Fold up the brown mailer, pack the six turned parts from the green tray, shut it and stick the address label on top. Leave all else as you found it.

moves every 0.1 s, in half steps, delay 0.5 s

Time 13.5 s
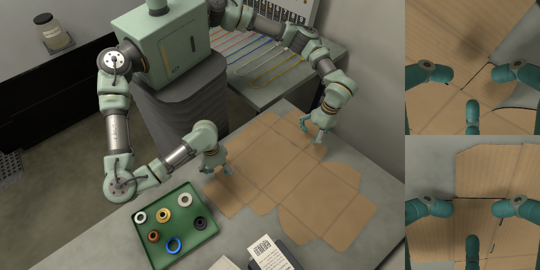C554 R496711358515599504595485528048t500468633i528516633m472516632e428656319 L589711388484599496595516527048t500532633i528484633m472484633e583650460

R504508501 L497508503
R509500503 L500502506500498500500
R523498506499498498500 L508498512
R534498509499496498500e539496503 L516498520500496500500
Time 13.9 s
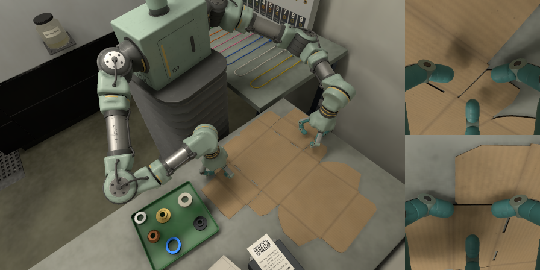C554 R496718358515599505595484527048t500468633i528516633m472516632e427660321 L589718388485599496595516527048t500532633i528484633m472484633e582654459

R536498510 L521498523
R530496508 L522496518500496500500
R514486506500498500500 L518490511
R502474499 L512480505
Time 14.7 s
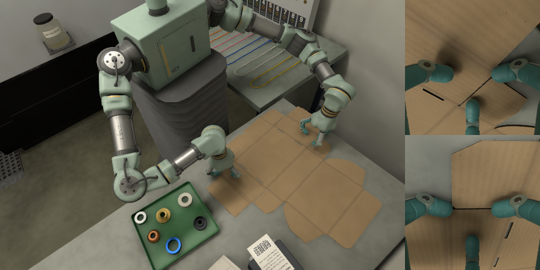C554 R503720359515599505595484528049t500466633i528516633m472516632e433661322 L593720391485599495594515529048t500532633i528484633m472484633e582654462

R583492408500468500500 L515492481502466499500
R584494406500468500500t500500501 L515494481502464499500
R586494403498466501500 L515494481501464498500
R583494406498466501500 L514492483499466498500
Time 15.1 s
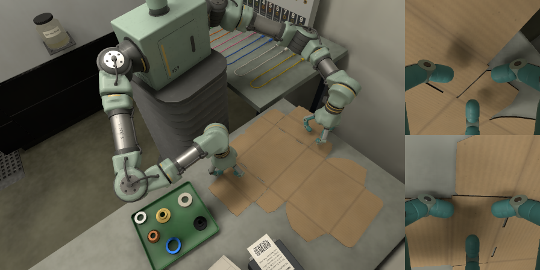C554 R506714356515599506593484532048t500469632i528516633m472516632e435657320 L596715391486599495594515532048t500532633i528484633m472484633e583651462

R569494423498472501500 L511494486499472498500
R550494443498480499500 L507496489500478500500
R526496469498488499500 L505496494500486500500
R511496486
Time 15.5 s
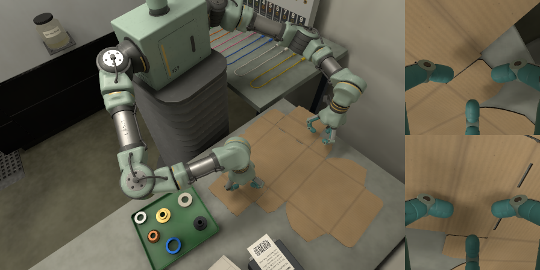C554 R520712341513599508585485550048t500468632i528516633m472516632e444651319 L599712388487599493586514550048t500532633i528484633m472484633e583651459

hold
hold
R496498501
hold
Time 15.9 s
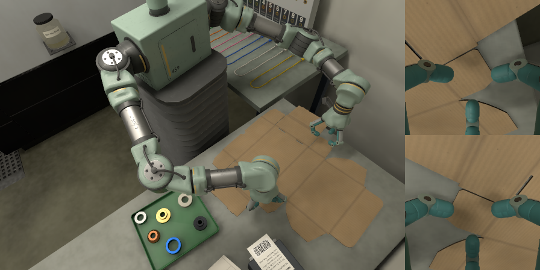C554 R534712325510599510574486565048t500468633i528516633m472516632e458645323 L602712385489599491574514566048t500532633i528484633m472484633e582651457

hold
hold
R496498501
hold
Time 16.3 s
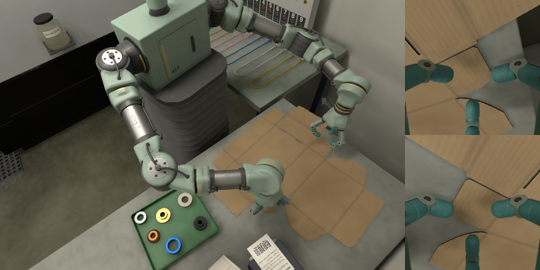C554 R535712324510599509573486566048t500468633i528516633m472516632e458645323 L602712385490599491573514567048t500532633i528484633m472484633e582651457

hold
R496510501 L496508501
R496522501 L498520499
R497534503 L498532499500502500500
R499534502 L498536499
R499530502 L496530501e486522488
R499518502 L496520501e488518487
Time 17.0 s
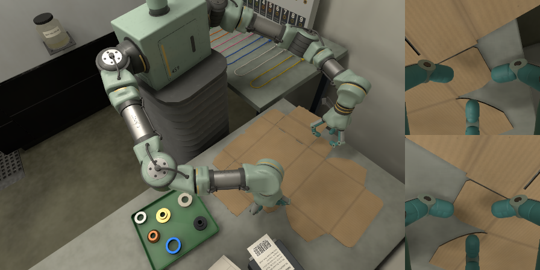C554 R535712324511599509573486566048t500468633i528516633m472516632e458645323 L602712385490599491573514567048t500532633i528484633m472484633e582651457

R501508504 L495506497499500498500
R504502507 L489500493
R507500510 L486498489
R510498512501500498500 L485498492499500502500
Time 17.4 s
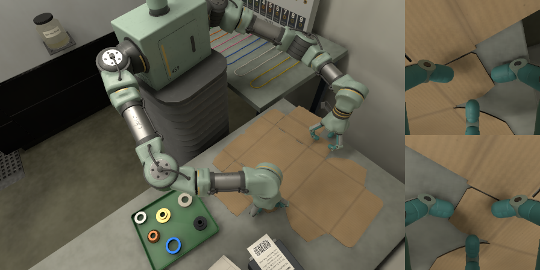C554 R535719324510599510573486566048t500468633i528516633m472516632e459649324 L602719384489599491574514566048t500532633i528484633m472484633e580655455

R505494509511500488500 L491494497491500511500
R501490504520500477500 L496488501480500523500
R496488501528500469500 L499486502474500531500
R496484499530500468500 L499484502472500531500
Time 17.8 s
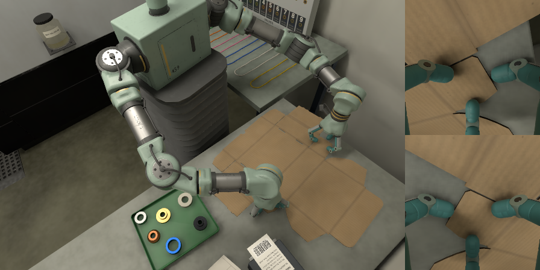C554 R535720325510599509573486566048t500468632i528516633m472516632e459649325 L601720384490599490574514566048t500532633i528484633m472484633e580656455

R496480501522500477500 L498480501480500523500t500497499
R499476504t500504499 L496476499t500496499
R504470507 L493468496
R507464510 L489462493t500495499
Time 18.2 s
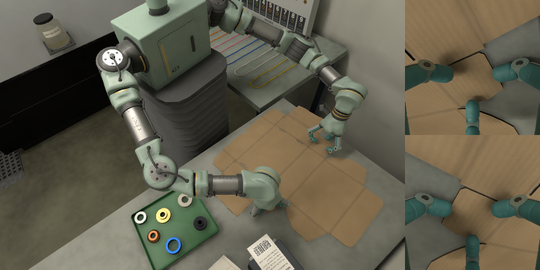C554 R536719326521596518571472564049t500466633i528516633m472516632e455652324 L600718383480596482572528564050t500534633i528484633m472484633e580657457

R510460514t500505498 L484460490t500495498
R513460517t500506498 L479460487t500494498
R519460521 L474460483
R523462527t500506498 L471462480
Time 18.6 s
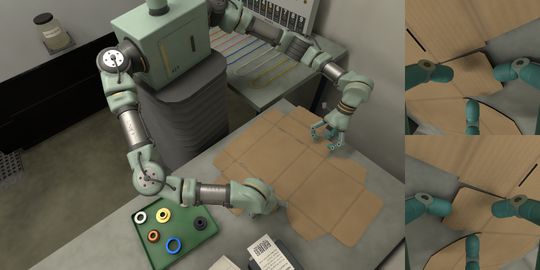C554 R536716325530592527568460561050t500465634i528516633m472516632e450654323 L600716383471592474568540562050t500534633i528484633m472484633e580657459

R528464529t500506499 L467466474t500494500
R531472534 L464472471
R537482539t500502502 L456484465
R543494546t500500503 L450494459t500500503
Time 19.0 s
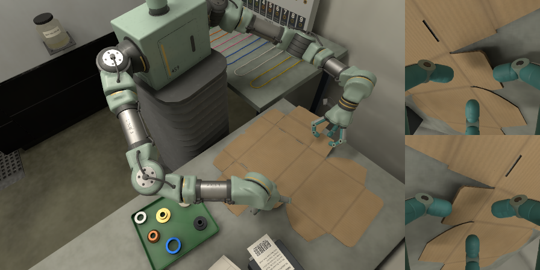C554 R538708327530592527568460561049t500466632i528516633m472516632e451651322 L598708381471592473568539562049t500533632i528484633m472484633e582654459

R556500554t500497505 L439502449t500503505
R565506564t500494506 L430508442t500506506
R570522567t500492507 L425524439t500509507
R567528561t500496502 L430530440498500501500t500505502
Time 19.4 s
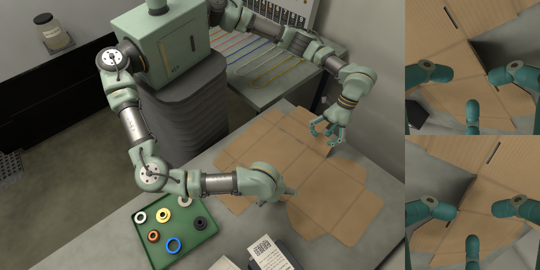C554 R543702332530591527568460561044t500473629i528516633m472516632e455648323 L593702377471592473568539561044t500526630i528484633m472484633e582652457

R552544553t500497501 L439544451t500504500
R538552543t500498500 L454552464e463538459
R523548527 L468548478
R512532513 L484532488
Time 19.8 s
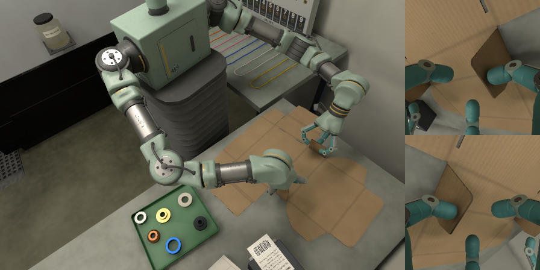C554 R553703340530591528568460561046t500471633i528516633m472516632e463648327 L584703368470592474568540561046t500529634i528484633m472484633e580654452

R498502499 L498502501
R484470490 L510470512
R464436477 L524436530
R444416467 L536416552
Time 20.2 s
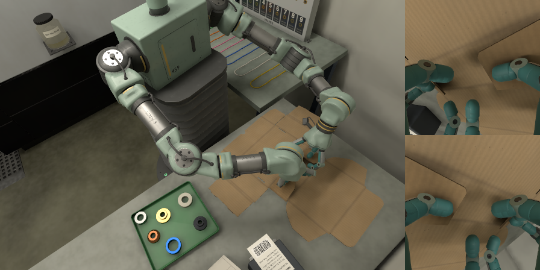C554 R563712350530591528568459561049t500467634i528516633m472516632e475653337 L573712359470592473568540561049t500534634i528484633m472484633e573661443

R423414467498500501500t500501500 L540412571501500498500t500499500
R407426474497500503500t500501499 L535424588503500497500t500499499
R390450489493500506500 L521448604507500494500
R381470507493500511500 L505470615508500491500t500499499
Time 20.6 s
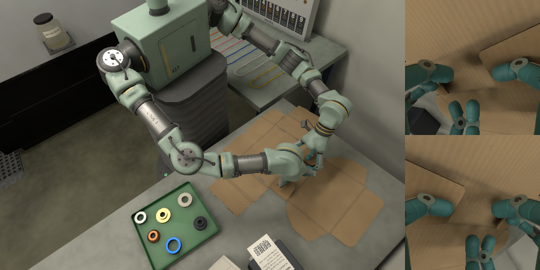C554 R562711349530591528568459561049t500467634i528516633m472516632e475653337 L574711360470592473568540561049t500533634i528484633m472484633e573662443

R378494526491500513500 L486494621510500491500
R383510541491500513500 L470510622512500490500
R385524555489498514500 L458522619512500490500
R387528561489498514500 L452526617511502488500
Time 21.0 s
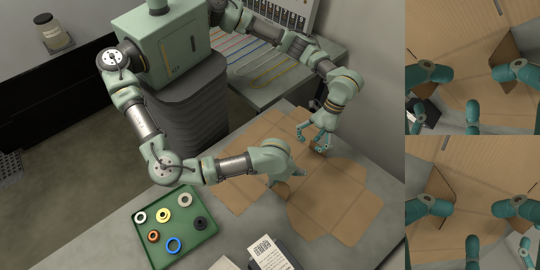C554 R546696343529592525569461562048t500468633i528516633m472516632e458645323 L582696375472593474569538562048t500533633i528484633m472484633e582653458

R389530563489500514500 L449530616511502488500
R391532562491500513500 L449532614511500488500
R400542563491500513500 L448542605512500490500
R412548562493500511500 L449548593510500491500
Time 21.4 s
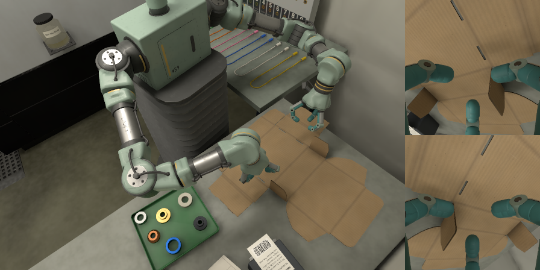C554 R524697349522596519571471564048t500468633i528516633m472516632e444645318 L578697397479596480571529564048t500532633i528484633m472484633e584653478

R436550553494500508500 L456548568508500493500
R457540538495500506500 L466540546507500494500
R479524519 L480524523
hold
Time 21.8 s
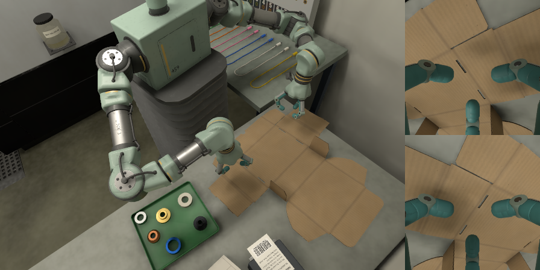C554 R505704360515598513573480565048t500468633i528516633m472516632e436648317 L569704418486598487573519566048t500532633i528484633m472484633e581653496

R496502501 L498500501
hold
hold
R501508502500498500500 L498508501
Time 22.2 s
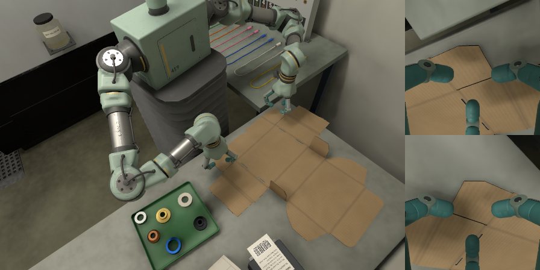C554 R496711368511599509574486566048t500468633i528516633m472516632e434653318 L563712428490599491574513566048t500532633i528484633m472484633e579655503

R501520502 L499520502
R501532502 L499532502501500502500
R500536500 L499536502
R500530500 L498530501
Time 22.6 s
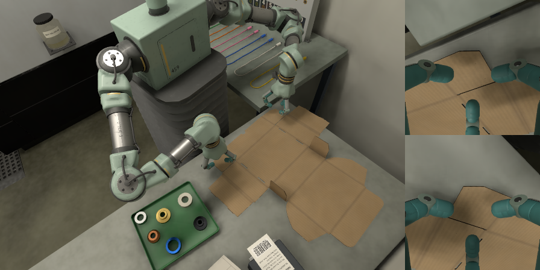C554 R495712368511599510574486566048t500468633i528516633m472516632e434654319 L563712428490599491574513566048t500532633i528484633m472484633e579655503

R499520502 L496518499
R503508503 L493508498
R507502508 L490502495
R509498510 L487498491
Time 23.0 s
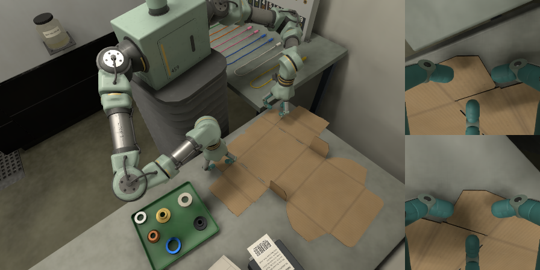C554 R496716368510599510573486567048t500468633i528516633m472516632e434656319 L563716428490599491574514566048t500532633i528484633m472484633e578656503

R510498512 L486498489497500503500
R504494507509500489500 L492494494489500512500
R499490502520500477500 L496490499480500523500
R496488499530500468500t500503499 L499486502472500531500e479500556
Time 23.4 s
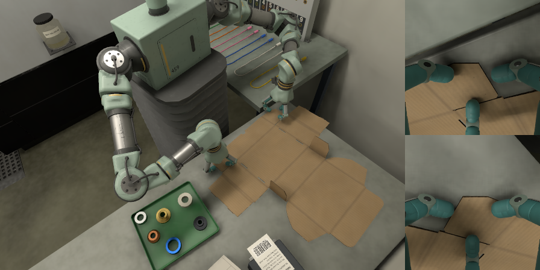C554 R496720369510599510573486566048t500468633i528516633m472516632e434658321 L562720428489599491574514566048t500532633i528484633m472484633e577659503

R495484497530498468500 L499484502470500532500
R498480501520500477500t500504499e435504501 L498480501478500523500t500496500
R501476502 L498476499t500496499
R504470505503500495500t500505498 L494470495t500495499
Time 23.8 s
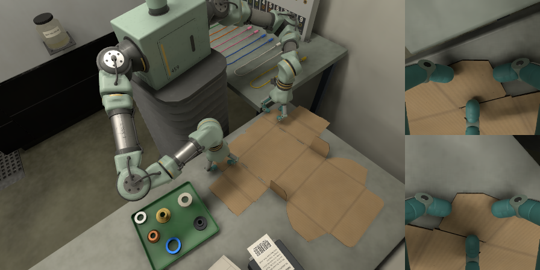C554 R498719370516598514573479566050t500465633i528516633m472516632e431660321 L561719427484598486572522565049t500534633i528484633m472484633e576659505

R507466508 L489466493498500501500t500494498
R510462512t500506498 L484462490t500494498
R515460516 L481462487t500493498
R518460520t500507499 L476462482
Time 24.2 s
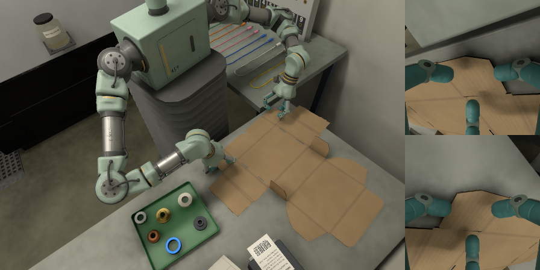C554 R497716370529592527568461561050t500465633i528516633m472516632e418661321 L561716427470592473568540561050t500535634i528484633m472484633e573658513

R524462524t500507500 L473464479t500493499
R527466527 L467466474
R533472532t500505502 L464472469t500495501
R538484537 L458484465t500497503
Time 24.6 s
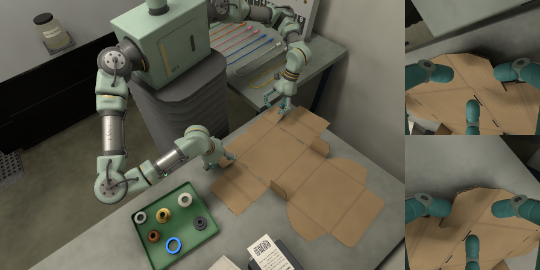C554 R499710370529592527568461561050t500466632i528516633m472516632e421659320 L560710426470592473568540562050t500534633i528484633m472484633e574656512

R544494543t500499504 L450494459t500500504
R556500554 L441500449t500503505
R565506562t500493506e590518529 L430504440t500507506
R568522565t500490506e588524536 L427518436t500509506
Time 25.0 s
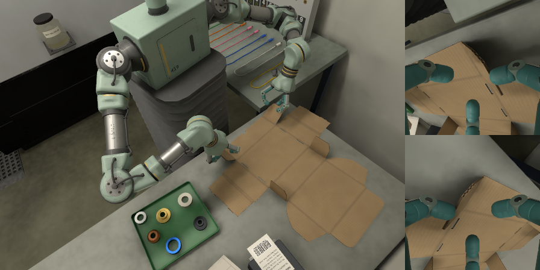C554 R503703374529592526568461562045t500473630i528516633m472516632e428657319 L556703422471592473568540562045t500528630i528484633m472484633e576656508

R565528562t500495502e579526541 L430528440t500505502
R552544553t500496500e557536543 L439544451t500504501
R540554542e537538539 L451554462t500503500
R525550526t500498500 L470550476
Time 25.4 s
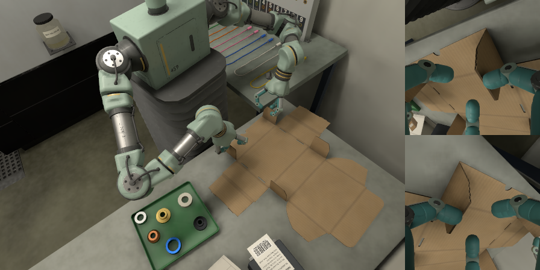C554 R512702383529592527568460562045t500473633i528516633m472516632e442659323 L546702414470591473568540561045t500527633i528484633m472484633e577662497

R512534513 L481534487
R498502501 L500502500
R486474489 L509474510
R473442473t500500501 L528442523m500498500
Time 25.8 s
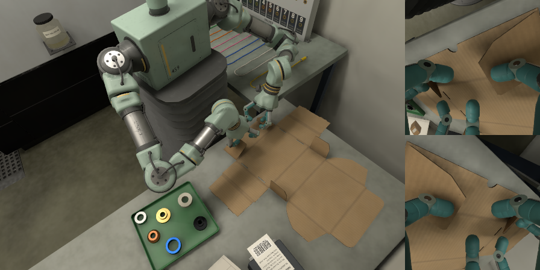C554 R523710393529592527568460562049t500467634i528516633m472516632e454665330 L536710404470591473568541561048t500533635i528484633m472484633e573671485

R460422456 L545422532m500499500
R454416439t500501500 L563416537501500498500t500499500
R453426426499500502500t500501498 L576426538503500497500t500499499
R455446413495500506500 L589444534507500494500t500499498
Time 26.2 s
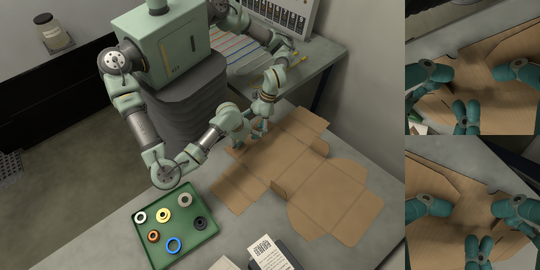C554 R525713394530592527568460562049t500467634i528515632m472515632e455667332 L534713403469591472568541561049t500533634i528485633m472485633e572674484

R460464401491500511500 L600464528510500491500
R462486394489500512500 L607486524511500488500
R465502389489500514500 L611504521511500488500
R465516389489500514500 L613516520511500488500
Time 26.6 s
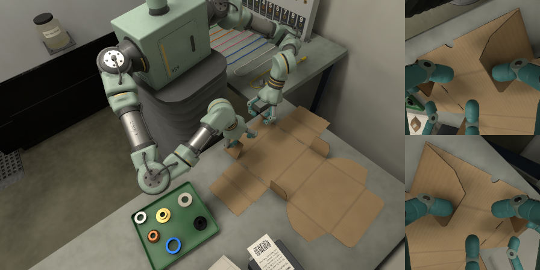C554 R518701386530592527568460561049t500467634i528516633m472516632e450660326 L543700408470592473568540561049t500533634i528484633m472484633e577666489

R467520389488500514500e454462480 L613520520511500486500
R467524389487500512500 L611524521512500486500
R468528393489500512500 L606528520511500486500
R471542404491500511500 L595542517511500486500
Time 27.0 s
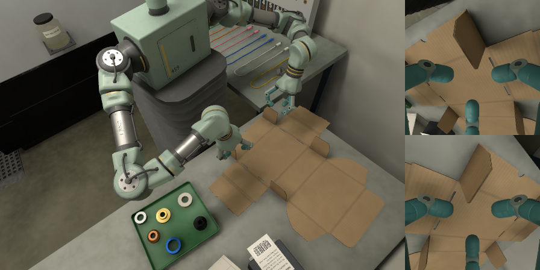C554 R511695367524594522570467563048t500468633i528516633m472516632e439650318 L562695414475594478570533563048t500532633i528484633m472484633e581654495

R476554421490500509500 L580554516509500489500
R481558445492500507500 L553556511508500491500
R488548466493500504500 L533546507504500493500
R492528486 L514528504
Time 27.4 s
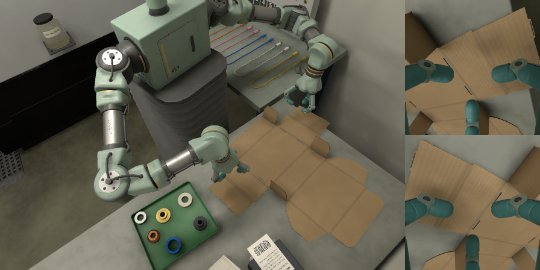C554 R505699347517597515572477565048t500468633i528516633m472516632e430644314 L583699417482597485572523565048t500532633i528484633m472484633e583649496

hold
R498500501
R499498502500500500500
hold
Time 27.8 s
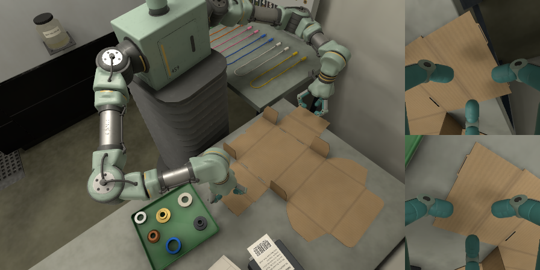C554 R501709333511599511573485566048t500468633i528516633m472516632e425644314 L597709420488599490573516566048t500532633i528484633m472484633e584649494

hold
hold
R500496500
hold
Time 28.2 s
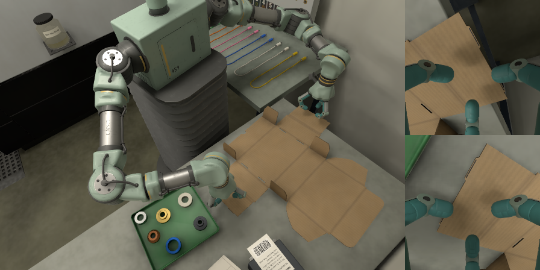C554 R500712332510599509573486567048t500468633i528516633m472516632e425645314 L598712420489599490574514566048t500532633i528484633m472484633e583651493

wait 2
R498508501 L500510500497500503500
R499520502 L502522501495500506500
R499534502 L502534501494500508500
R499538502 L502534499494500508500
R496532501 L500528500
R498520501 L498518499
R501508504 L493508498
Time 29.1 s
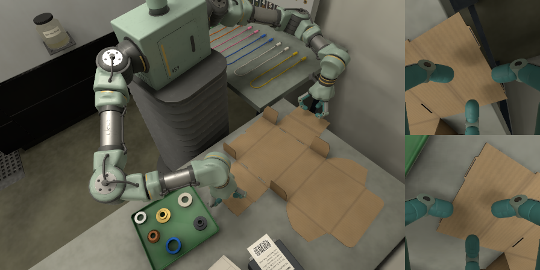C554 R501712332510599509573486567048t500468633i528516633m472516632e426645315 L599712420489599490573515566048t500532633i528484633m472484633e583651493

R506502507 L490502495
R507498510 L487498491
R507498510501502498500 L489496491498500501500
R504494507511500488500t500501500 L492492494492500509500
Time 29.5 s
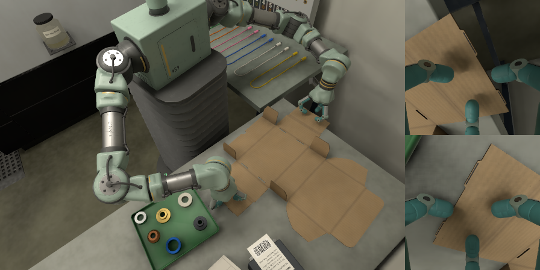C554 R501719332510599510573486567048t500468633i528516633m472516632e426649316 L599719420484598487573521566048t500532633i528484633m472484633e581655493

R499490504520500477500 L498488499484500517500t500499500
R496486501528500469500 L499486502480500523500
R494482500529500466500 L499482504476500524500t500497499
R496476499531500466500t500504499 L499476502475500528500t500496499
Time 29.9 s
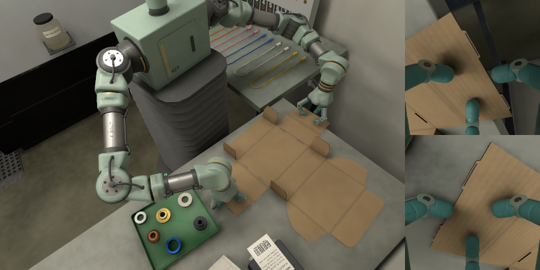C554 R502720333510599509573486567048t500467632i528516633m472516632e427650316 L598720419484598487573521566048t500532633i528484633m472484633e581655492

R498470499529500466500t500505499 L498468501471500530500t500495499
R501464502524500470500 L495462497475500528500
R504458505518500476500t500506498 L490458495479500521500t500495499
R510458512512500486500 L484458490488500514500t500494499
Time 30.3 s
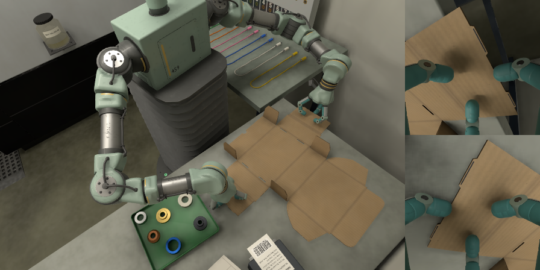C554 R502718333523595521571469563050t500465633i528516633m472516632e417653317 L598718419475594478570534563050t500535633i528484633m472484633e580656495

R515458516t500507498 L479460487
R521462523t500506499 L475462480t500494499
R525462526t500505500 L470462478498502501500t500494499
R528468531497498503500t500504502 L465468473503502497500
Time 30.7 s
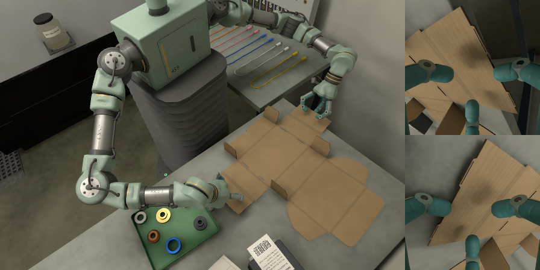C554 R502713333540584536563446556050t500465633i528516633m472516632e408655319 L598713419460584464562554557050t500535633i528484633m472484633e580656497

R533474534493498506500t500502503 L462474470507502494500t500497501
R536482537489498512500t500500503 L461480466511500488500t500499502
R536488537488500514500t500497502 L461486466512500486500t500500502
R535494533486500515500t500496500 L461494468512500486500t500502501
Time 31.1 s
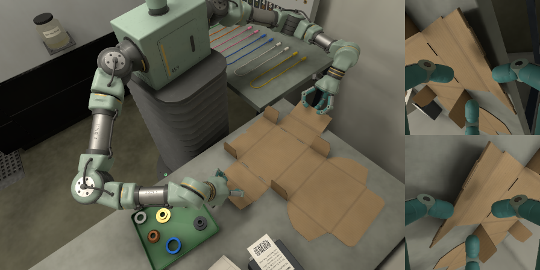C554 R504706335543582539561442554047t500469631i528516633m472516632e408654318 L596706417457581461560558555048t500532632i528484633m472484633e580654498

R533502532489500512500 L462504470511500488500t500503500
R525506526492500509500 L470504476508500491500
R510504514497500503500 L484502488503500497500
R481508487505500494500e477500499 L513506515495500504500
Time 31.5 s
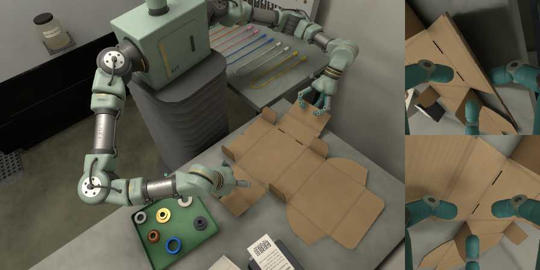C554 R510702340540584536563446557045t500472633i528516633m472516632e416652317 L590702412460584464563554557046t500528632i528484633m472484633e581653496

R455512461509500489500e435502499 L539518540489500512500
R446506453e429500498 L548538548482500518500
R456492463e451492498 L536550537481500520500
R470478476495500506500 L521542521486500515500
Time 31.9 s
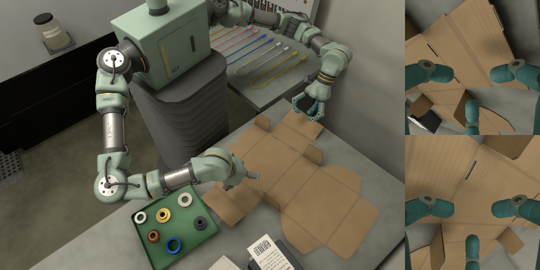C554 R516702345533590530566456560048t500468633i528516633m472516632e427651317 L584702407467590470566544560047t500531633i528484633m472484633e582654491

R480470483489500512500
R501470502481500520500
R519474521476500526500
R541484540473500529500
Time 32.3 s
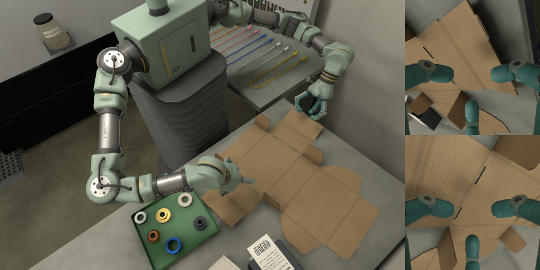C554 R511704341536587533565451558048t500468633i528516633m472516632e419651316 L589705411462586466564551558048t500531633i528484633m472484633e581655495

R555496550474500531500
R564508560475500528500
R570516567478500525500
R576526571481500520500
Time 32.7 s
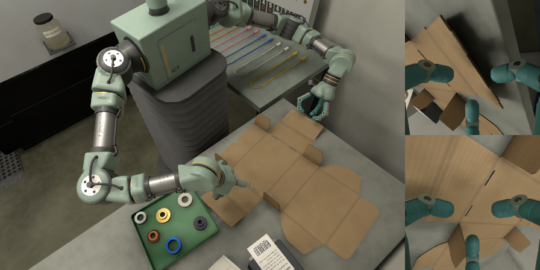C554 R507699338529592526568461562048t500468633i528516633m472516632e422644314 L592711413456581461560559554048t500532633i528484633m472484633e579657496

R576534573484500517500
R570546567487500512500
R561558557492500509500
R544566543495500504500
